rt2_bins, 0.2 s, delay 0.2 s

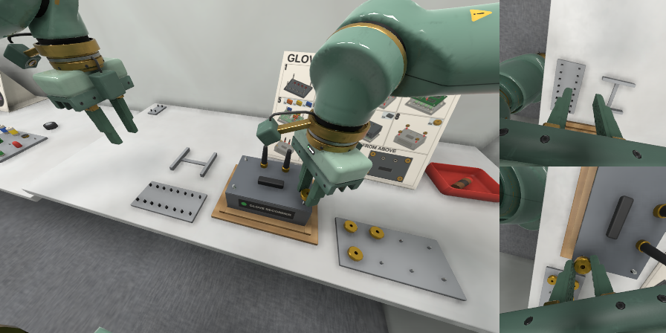R 443 -32 932, 0 0 -100, 87 50 0, 23. L 449 352 992, 0 0 -100, 100 0 0, 32. Base. Camera 237 22 1183, 68 19 -70, 27 -96 0

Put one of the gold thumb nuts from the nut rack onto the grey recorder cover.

0 129 127 125 128 128 128 212 128 128 128 128 128 128 180 128 128 128
